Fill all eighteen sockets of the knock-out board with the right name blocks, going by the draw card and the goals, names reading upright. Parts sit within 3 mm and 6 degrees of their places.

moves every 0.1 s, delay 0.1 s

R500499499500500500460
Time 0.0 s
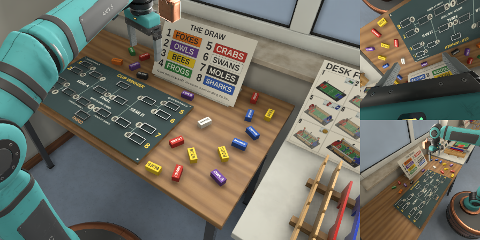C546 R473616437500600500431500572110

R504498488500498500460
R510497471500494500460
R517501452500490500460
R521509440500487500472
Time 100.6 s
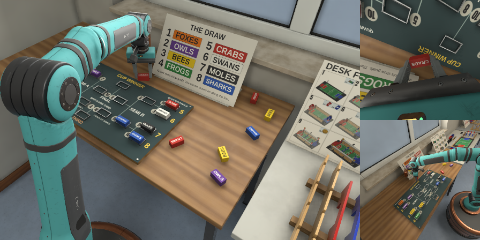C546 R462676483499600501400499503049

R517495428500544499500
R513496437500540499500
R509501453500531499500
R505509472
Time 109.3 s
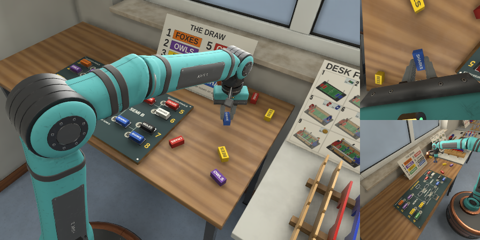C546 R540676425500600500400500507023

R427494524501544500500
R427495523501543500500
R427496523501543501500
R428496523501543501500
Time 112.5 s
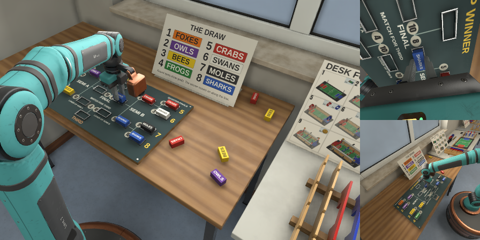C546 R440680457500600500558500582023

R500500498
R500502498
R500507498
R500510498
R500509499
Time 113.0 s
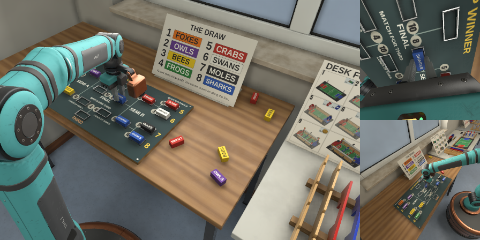C546 R440682457500600500558500582023

hold
hold
hold
R500501498500500500519
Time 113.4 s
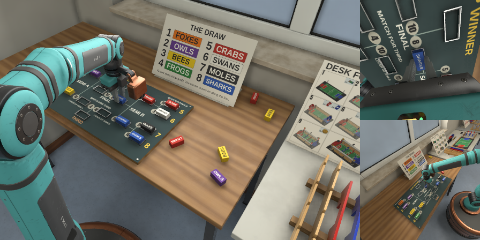C546 R439683457500600500557500582023

hold
hold
hold
R500492499
R500483499
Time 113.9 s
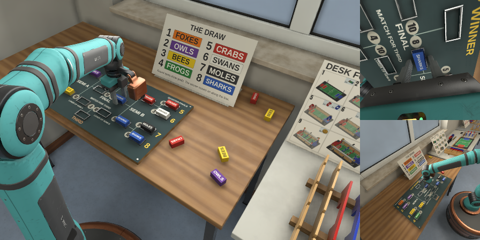C546 R440684457500600500557500582042

R508477492500501500500
R521477478500502500500
R536482463500504500500
R547486452500505500500
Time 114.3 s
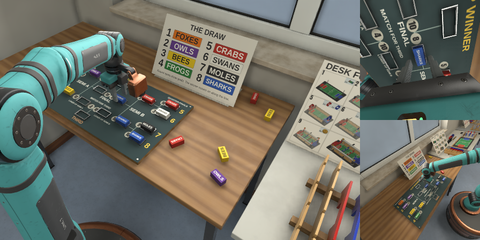C546 R441679455500600500558500582042

R552490447500506500500
R555492444500506499500
R556494443500506499500
R556495442500506499500
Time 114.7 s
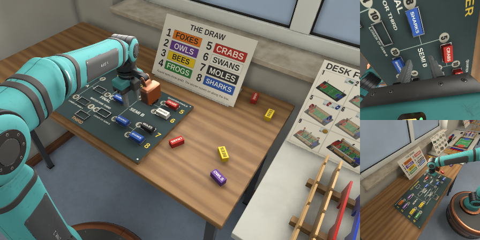C546 R456675441499600500562500578042

R556495442500506499500
R556497442499506499500
R556497442499506499500
R557498442499506499500
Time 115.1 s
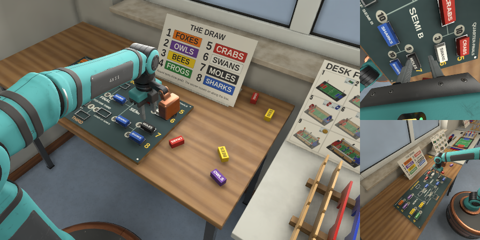C546 R474674424500600501567500574042

R557498443500506499500
R557498443500506499500
R556499443499506499500
R556499442499506499500
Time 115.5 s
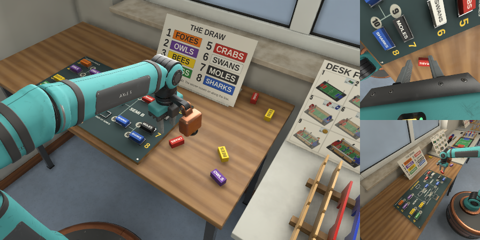C546 R491674407499600501572500570042

R556500442499506499500
R557501442499506499500
R557503442499506499500
R557504443499506499500
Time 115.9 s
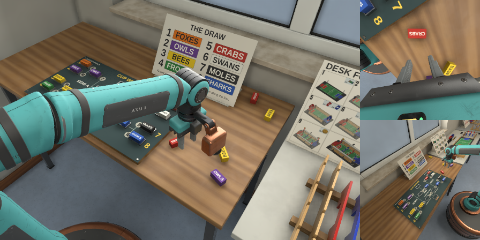C546 R508674390499600501576500565042

R553505446499505499500
R547506452499505499500
R536508462
R522512476
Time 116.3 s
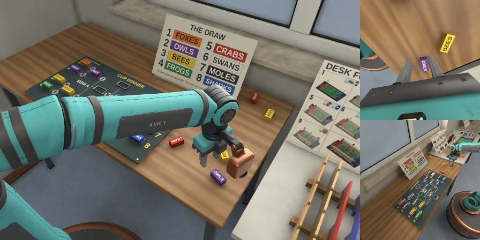C546 R525675374499600501580500561042

R510512488
R503509496
hold
hold
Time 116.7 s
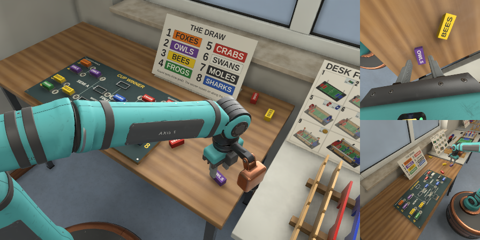C546 R531679368500600500581500559042

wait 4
R499499500
hold
hold
R499509499
R499517499
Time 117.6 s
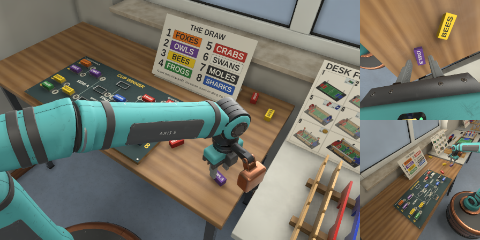C546 R531680368500600500581500559042

R500521499
R500518499
R499511499
hold
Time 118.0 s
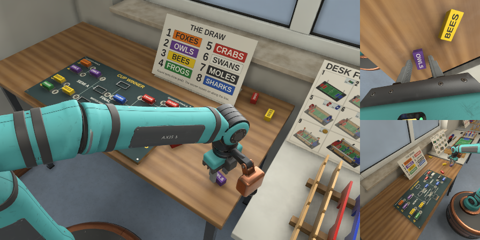C546 R531686368500600500581500559042

R499501500
hold
hold
R499499500500500500460
R499499500500500500460
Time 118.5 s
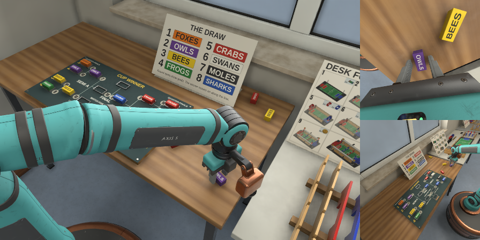C546 R531687368500600500581500559042

R499499500500500500467
hold
R500491499
R500478499
